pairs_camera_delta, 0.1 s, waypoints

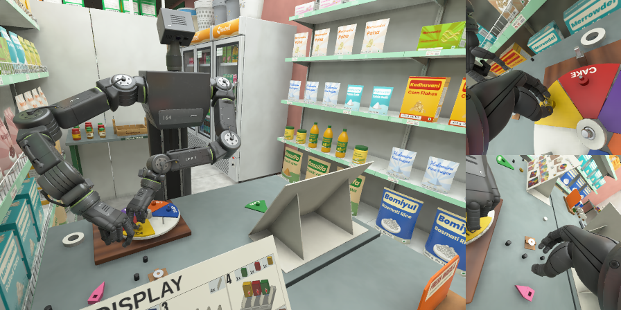R -298 222 612, -3 95 32, 100 2 2, 31, tips 12 17 105, 20 61 106, 5 61 106, -8 34 56, -18 33 50. L -308 222 777, -2 95 32, 45 -27 85, 16, tips 12 -24 104, 20 -52 105, 5 -53 106, -8 -36 48, -18 -34 44. Base. Camera 540, 3 -95 -32

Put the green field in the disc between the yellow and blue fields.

R: position x=+0 y=+0 z=+0 rotation rx=+0.0 ry=+0.0 rz=+0.1 grip=+1 thumb thumb_x=+0 thumb_y=+0 thumb_z=+0 index index_x=+0 index_y=+0 index_z=+0 middle middle_x=+0 middle_y=+0 middle_z=+0 ring ring_x=+0 ring_y=-1 ring_z=+0 little little_x=+1 little_y=+0 little_z=+0 | L: position x=+1 y=-7 z=-2 rotation rx=+0.1 ry=+0.1 rz=+0.7 grip=+12 thumb thumb_x=+1 thumb_y=+5 thumb_z=+1 index index_x=+0 index_y=-7 index_z=+0 middle middle_x=+0 middle_y=-7 middle_z=+0 ring ring_x=+0 ring_y=+0 ring_z=+1 little little_x=+0 little_y=+0 little_z=+3 | base forward=+0 left=-1 turn_left=+0.0
